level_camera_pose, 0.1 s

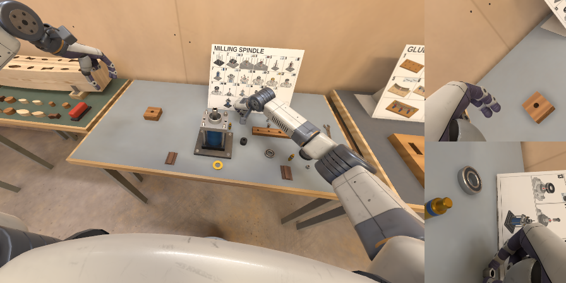R 159 534 592, 29 91 31, -73 0 69, 1, tips 15 36 124, 16 59 125, 6 44 72, -10 40 63, -21 40 57. L -381 291 500, 0 100 0, -30 0 -95, 61, tips 15 -9 124, 24 -84 125, 6 -85 125, -10 -40 66, -22 -39 60. Camera 549, 0 79 61, 100 0 0
R540634398529591531427500569001t500500500i500500500m500500500r500500500l500500500 L405573375500600500470500405061t500500500i500500500m500500500r500500500l500500500

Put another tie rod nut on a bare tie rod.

R540634398529591531427500569000t501505499i501495499m500500497r500500497l500500498 L405573375500600500470500405060i500499500
